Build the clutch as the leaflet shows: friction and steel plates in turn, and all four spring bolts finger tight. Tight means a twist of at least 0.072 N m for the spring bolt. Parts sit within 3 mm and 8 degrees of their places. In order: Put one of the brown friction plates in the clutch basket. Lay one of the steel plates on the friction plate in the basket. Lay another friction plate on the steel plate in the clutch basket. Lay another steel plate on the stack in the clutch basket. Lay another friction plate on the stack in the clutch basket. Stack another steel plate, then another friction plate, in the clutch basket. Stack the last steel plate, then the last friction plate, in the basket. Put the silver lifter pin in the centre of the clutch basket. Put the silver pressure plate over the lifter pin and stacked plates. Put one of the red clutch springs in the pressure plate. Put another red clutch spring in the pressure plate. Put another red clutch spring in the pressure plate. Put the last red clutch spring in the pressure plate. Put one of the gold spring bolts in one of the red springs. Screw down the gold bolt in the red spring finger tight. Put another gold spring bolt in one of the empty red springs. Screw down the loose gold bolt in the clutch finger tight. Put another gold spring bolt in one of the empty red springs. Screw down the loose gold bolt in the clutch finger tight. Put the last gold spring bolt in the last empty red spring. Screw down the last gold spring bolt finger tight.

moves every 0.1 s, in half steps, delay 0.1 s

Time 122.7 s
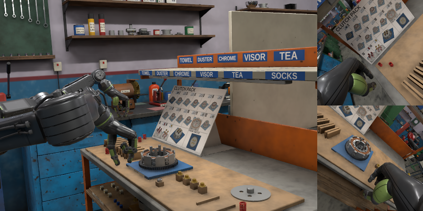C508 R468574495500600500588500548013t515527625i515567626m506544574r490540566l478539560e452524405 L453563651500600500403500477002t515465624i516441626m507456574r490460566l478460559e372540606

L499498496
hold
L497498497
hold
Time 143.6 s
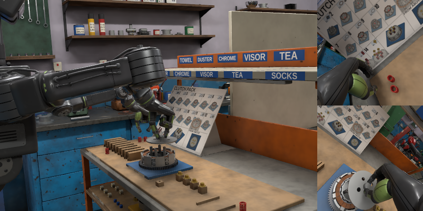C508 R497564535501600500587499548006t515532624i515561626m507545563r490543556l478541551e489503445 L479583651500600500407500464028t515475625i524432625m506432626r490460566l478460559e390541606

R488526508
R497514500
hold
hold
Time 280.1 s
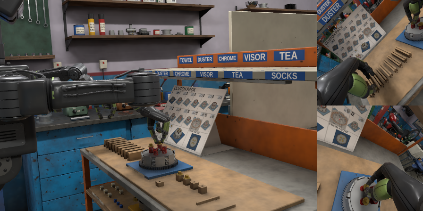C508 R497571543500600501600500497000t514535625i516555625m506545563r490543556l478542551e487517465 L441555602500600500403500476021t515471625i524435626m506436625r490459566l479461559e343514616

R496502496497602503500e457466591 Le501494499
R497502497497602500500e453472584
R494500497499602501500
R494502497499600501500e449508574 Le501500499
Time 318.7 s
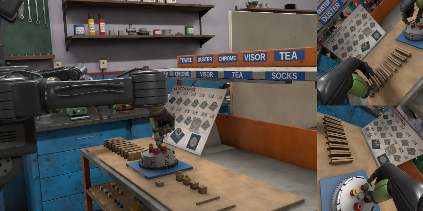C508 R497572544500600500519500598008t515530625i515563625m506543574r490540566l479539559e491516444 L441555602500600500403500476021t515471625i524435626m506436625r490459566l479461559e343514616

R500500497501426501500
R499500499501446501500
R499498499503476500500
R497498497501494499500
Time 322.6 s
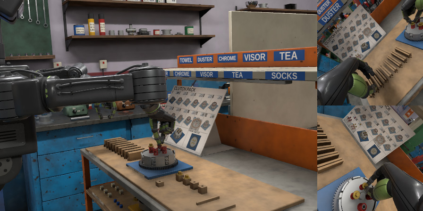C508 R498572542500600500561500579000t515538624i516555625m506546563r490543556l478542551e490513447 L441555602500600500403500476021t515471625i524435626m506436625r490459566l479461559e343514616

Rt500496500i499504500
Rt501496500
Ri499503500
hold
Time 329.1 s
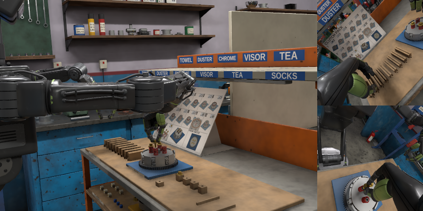C508 R493567532499600500407499536000t515535624i516556625m507545565r490542557l478541552e489520458 L441555602500600500403500476021t515471625i524435626m506436625r490459566l479461559e343514616

R503506494504500510500
R500506497
R499506499
R497506497
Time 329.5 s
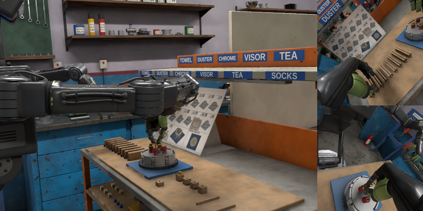C508 R493568532493600503407493536000t515535624i516556625m507545565r490542557l478541552e489522458 L441555602500600500403500476021t515471625i524435626m506436625r490459566l479461559e343514616

hold
hold
R500498497
hold
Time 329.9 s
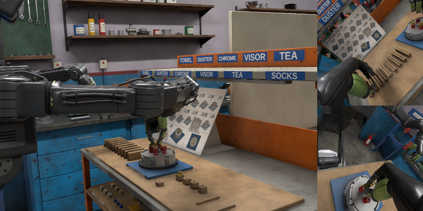C508 R493569532494600503407493536000t515535624i516556625m507545565r490542557l478541552e489523458 L441555602500600500403500476021t515471625i524435626m506436625r490459566l479461559e343514616

Rt501509497i501492497
R497502497497500494500t501514495i502487495
R496506498495500489500t502517494i503484494m500500499e499488499
R496506498496500490500r500501499
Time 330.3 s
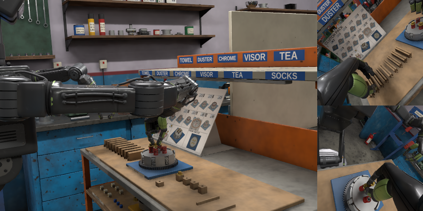C508 R493571532498600501407498536000t515536624i516556625m507545564r490542557l478541552e489521458 L441555602500600500403500476021t515471625i524435626m506436625r490459566l479461559e343514616

R497506497499506496500l500500499
R497504497499532499500m500500499
R497500497500560500500
R499500496501584499500e509492417
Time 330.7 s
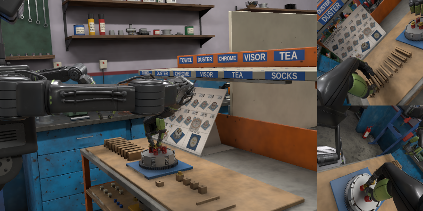C508 R493571532500600499414500551000t514536624i517555625m507545563r490543556l478541551e489521455 L441555602500600500403500476021t515471625i524435626m506436625r490459566l479461559e343514616

R500502497500596500500
R500500497500592500500e502470432
R500500497500584500500e497452448
R500502497501578499500t505517494
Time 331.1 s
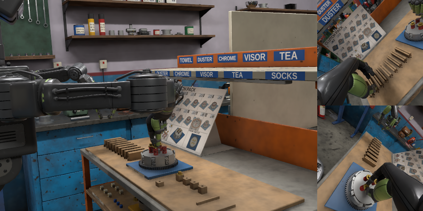C508 R493571532500600499465501594000t513536624i517555625m507545563r490543556l478541551e491517438 L441554602500600500403500476021t515471625i524435626m506436625r490459566l479461559e343514616

R499502496503572500500
R499500496501568501500
R499502496500566500500e499488501
R497502497499570499500
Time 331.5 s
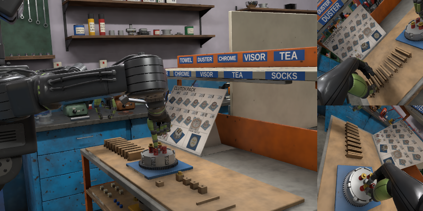C508 R493571531500600500518500598000t514536624i517555625m507545563r490543556l478541551e490507433 L441555602500600500403500476021t515471625i524435626m506436625r490459566l479461559e343514616

R499502496500574500500
R499502496500580500500t506517494
R497502497499592499500
R497502497499602499500
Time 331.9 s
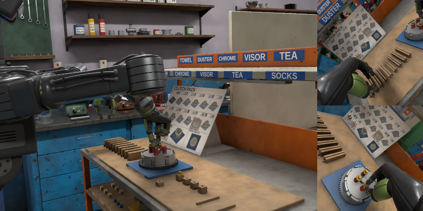C508 R493571531500600500569500572000t515536624i517555625m507545563r490543556l478541551e490507437 L441555602500600500403500476021t515471625i524435626m506436625r490459566l479461559e343514616

R497502497500606500500e495500596
R497500497499606501500
R497500497497604500500
R497502497497606500500e477502597
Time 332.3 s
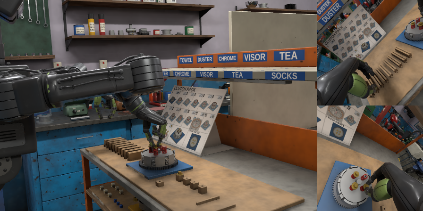C508 R493571531500600501600500491000t515536624i517555625m507545563r490543556l478541551e488509460 L441555602500600500403500476021t515471625i524435626m506436625r490459566l479461559e343514616

R497502497499606501500e471486588
R496502498499606501500e466478583
R496502498497604500500e460472580
R497502497497604500500e459476573
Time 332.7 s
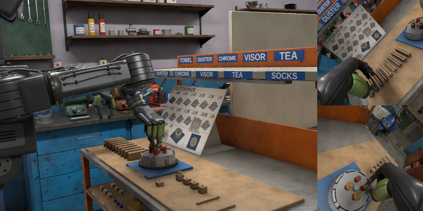C508 R493571531500600500563500422000t515536624i517555625m507545563r490543556l478541551e481504477 L441555602500600500403500476021t515471625i524435626m506436625r490459566l479461559e343514616

R499502499500606500500e465494559
R499500499501588501500
R499500499501548501500t506518493i502486494
hold
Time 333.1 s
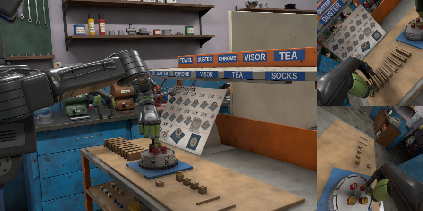C508 R493571531500600500509500400000t515536624i517555625m507545563r490543556l478541551e477504485 L441555602500600500403500476021t515471625i524435626m506436625r490459566l479461559e343514616

hold
hold
R500500497499494501500t504510497i501491497
R500498497499482501500t500501500i500498500
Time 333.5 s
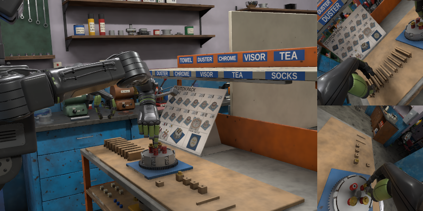C508 R493571531500600500508500400000t516537624i517556625m507545563r490543556l478541551e477504486 L441555602500600500403500476021t515471625i524435626m506436625r490459566l479461559e343514616

R502498496500450500500t500498500i500502500
R502498496501418501500t500496500i500503500e509464472
R500498497500402500500t500496500i500504500
R500496497500400500500i500503500
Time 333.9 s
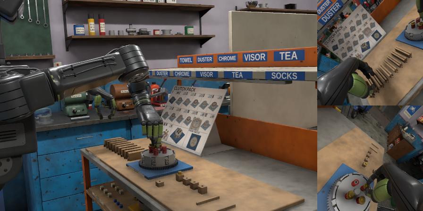C508 R493571531500600500551500414004t515533624i517559626m507545563r490543556l478541551e478500482 L441555602500600500403500476021t515471625i524435626m506436625r490459566l479461559e343514616

R500496497500400500500i500503500m500500501r500500501l500500501e515466449
R500496497500402500500i499502500m500499505r500498503l500499504
R499498499500402500500m500498507r500499503l500499503
R499498499500400500500m500498505r500498506l501498505e519484424
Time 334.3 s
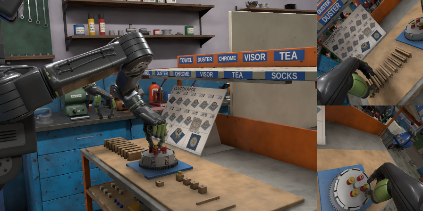C508 R493571531500600499598500482007t515531624i516562626m507544568r490542559l478540554e483492466 L441555602500600500403500476021t515471625i524435626m506436625r490459566l479461559e343514616

R500498497501400501500i499501500m500498504r500499504l501500503
R500496497501402501500m499500502r500500503l500501503e516496413
R499498499500400500500m499500502r500500502l500500502
R500498500501402499500m500501502r500500502e507506427
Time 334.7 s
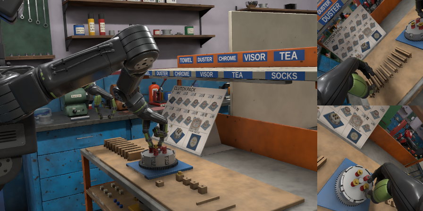C508 R493571531500600499588501548007t515531624i515563626m506542571r490541563l478540557e485490452 L441554602500600500403500476021t515471625i524435626m506436625r490459566l479461559e343514616

R501500499501418501500r500500502
R501496499501432501500m500501502r500500502l501500501e496490470
R501498499501438501500r500499501
R501498499501440501500l500499501
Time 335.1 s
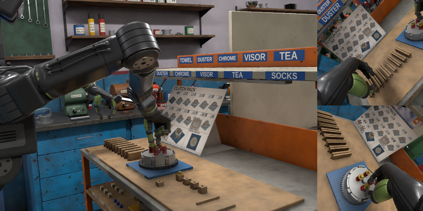C508 R493571531500600499544501590007t515531624i515564626m506543573r490541566l479540559e486490441 L441555602500600500403500476021t515471625i524435626m506436625r490459566l479461559e343514616

R501498499501446501500e512540478
R500496500501448499500e519572474
R499500496500444500500e519586479
R499500496500436500500e516596493
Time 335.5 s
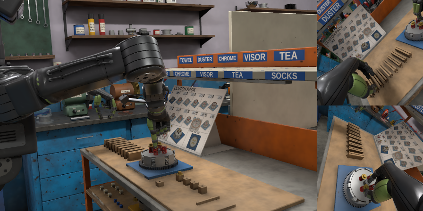C508 R493571532500600500504500600008t515531624i515564626m506543574r490540566l478539560e488498436 L441555602500600500403500476021t515471625i524435626m506436625r490459566l479461559e343514616

R499498499500426500500e511602512
R500498497500418500500e506588536 Le504504502
R497498497500408500500
R496498498501400499500
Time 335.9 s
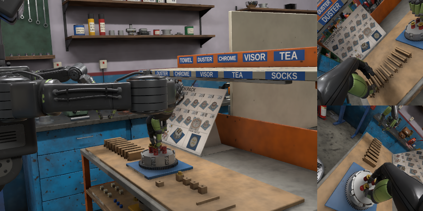C508 R493571532500600499449500586008t515531624i515564626m506543574r490540566l478539560e491518438 L441554602500600500403500476021t515471625i524435626m506436625r490459566l479461559e343515616

R496502498500398500500
R497500497500420500500e490500585
R499498499500458500500
R500496497
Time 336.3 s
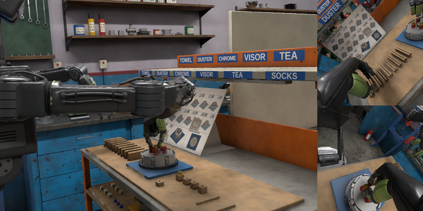C508 R493571532499600501407499538008t515531624i515564626m506543574r490540566l478539560e489522456 L441555602500600500403500476021t515471625i524435626m506436625r490459566l479461559e343515616

hold
hold
hold
hold
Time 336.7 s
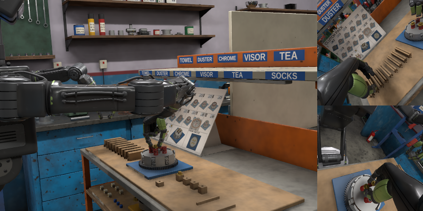C508 R493571532499600500407499536008t515531624i515564626m506543574r490540566l478539560e489521458 L441555602500600500403500476021t515471625i524435626m506436625r490459566l479461559e343515616

R500500497
R500500497
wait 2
Rt500504500i501494500
hold
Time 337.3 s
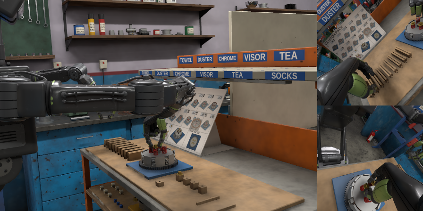C508 R493572532500600500407500536007t515531624i515563626m506543574r490540566l478539560e489521458 L441555602500600500403500476021t515471625i524435626m506436625r490459566l479461559e343515616

Rt500504500i501493499
Rt499500500i500497499
Rt501506498i501492497m500500499r500500499l501501499
Rt501509497i501491497m500500497r500500498l501501498
Rt501509497i501491497r500500497l501500497
